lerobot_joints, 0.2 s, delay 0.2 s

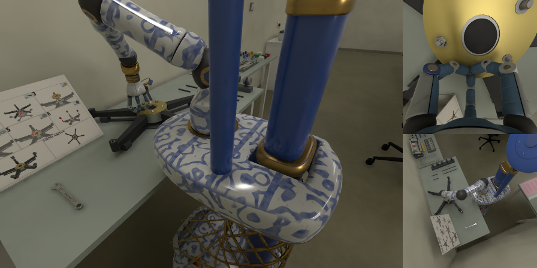R joints -25 57 -48 101 56 49 163, 532 -79 851, 1 -1 -100, -84 54 -1, 7, tips 0 -10 132, 11 4 132, -9 7 132. Torso joints 575. Base. Camera -230 452 1296, 49 -66 -56, -81 -58 -3
{"j1.pos": -25.2, "j2.pos": 57.2, "j3.pos": -48.4, "j4.pos": 100.8, "j5.pos": 55.8, "j6.pos": 48.9, "j7.pos": 162.6, "grip.pos": 5, "thumb_x.pos": 0.0, "thumb_y.pos": -10.5, "thumb_z.pos": 132.1, "index_x.pos": 11.4, "index_y.pos": 4.2, "index_z.pos": 132.0, "middle_x.pos": -8.8, "middle_y.pos": 7.4, "middle_z.pos": 132.4, "t1.pos": 574.9, "forward.pos": 0.0, "left.pos": 0.0, "turn_left.pos": 0.0}

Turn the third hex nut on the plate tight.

{"j1.pos": -22.4, "j2.pos": 54.5, "j3.pos": -44.3, "j4.pos": 100.6, "j5.pos": 51.0, "j6.pos": 46.6, "j7.pos": 136.9, "grip.pos": 8, "thumb_x.pos": 0.0, "thumb_y.pos": -13.1, "thumb_z.pos": 131.9, "index_x.pos": 13.2, "index_y.pos": 4.6, "index_z.pos": 131.9, "middle_x.pos": -10.1, "middle_y.pos": 8.0, "middle_z.pos": 132.5, "t1.pos": 575.2, "forward.pos": 0.0, "left.pos": -0.1, "turn_left.pos": 0.0}
